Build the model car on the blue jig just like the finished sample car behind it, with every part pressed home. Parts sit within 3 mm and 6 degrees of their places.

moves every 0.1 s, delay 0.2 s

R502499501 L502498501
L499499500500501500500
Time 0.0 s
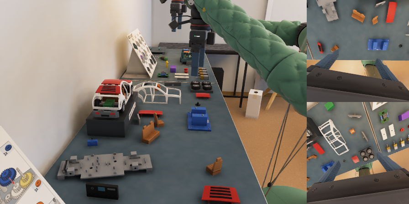C522 R530538597500600500532500595110e604535684 L536553457500600500531500595110e598551362

L496501497500503500492e497501502
L490504494500505500500
L485506491500507500492
L479509487500510500500
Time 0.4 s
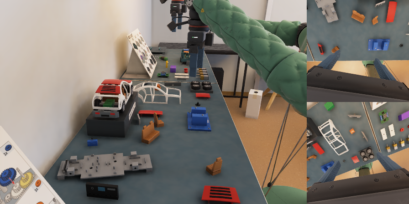C522 R530538597500600500532500595110e604536684 L534554456500600500534500594102e598551362

L473512484500513501489
L467515481500515501500
L464516478500516501489
L463518477500518501500
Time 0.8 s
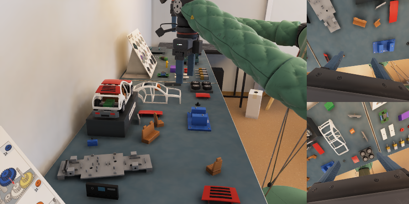C522 R530538597500600500532500595110e604536684 L523559450500600500550500587083e599551361

L462518477499518501490
L462518478499518501500
L461518478500518500489
L462518478500518501500
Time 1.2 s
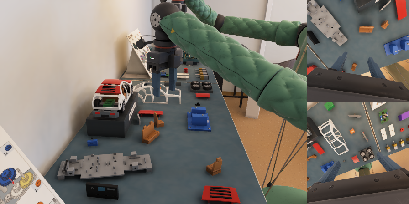C522 R530538597500600500532500595110e604536684 L506568440500600500570500571062e598554362

L462518479499518501489e483512513
L462517479499518501500
L461517478500518501492
L464517479500517501500
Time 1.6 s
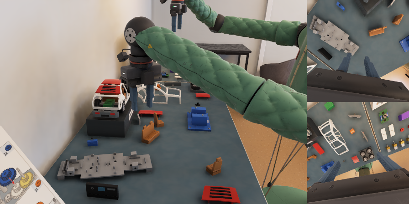C522 R530537597500600500532500595110e605535684 L489576430501600500587499549040e593558366

L467515480499516501494
L472511484499514501500
L477508487499511501500
L483506490500508501500
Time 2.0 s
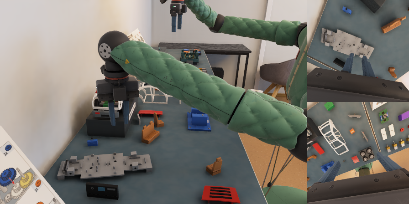C522 R530538597500600500532500595110e605535684 L474584421501600500596499527026e586562371

L489504493500506501500
L494501497
L499499500499501501503
hold
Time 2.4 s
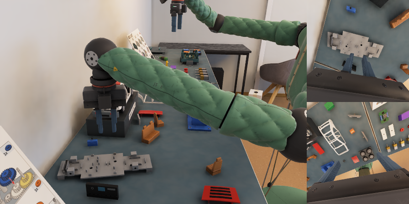C522 R530538597500600500532500595110e605535684 L467587417500600500599500515026e583564374

L501498500500500500496
hold
L501498501
hold
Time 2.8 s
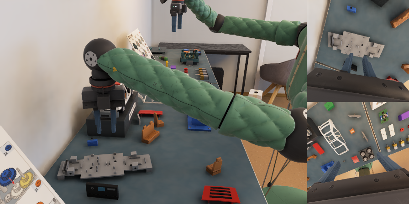C522 R530538597500600500532500595110e605535684 L466588417500600500599500515029e582564375

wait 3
L502497501
L503496501
hold
hold
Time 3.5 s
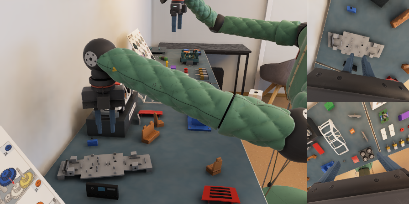C522 R530538597500600500532500595110e605535684 L466587417500600500599500515024e582564375

hold
L502501500
L502506500500500500503
L501512500
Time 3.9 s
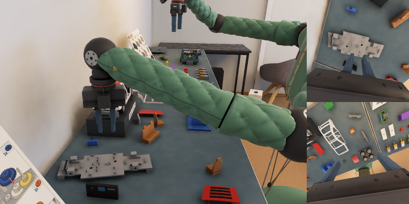C522 R530538597500600500532500595110e605535684 L467587417500600500599500515024e582564375

L500517501500500501496
L500523500
L501527500500500501492
L501528499
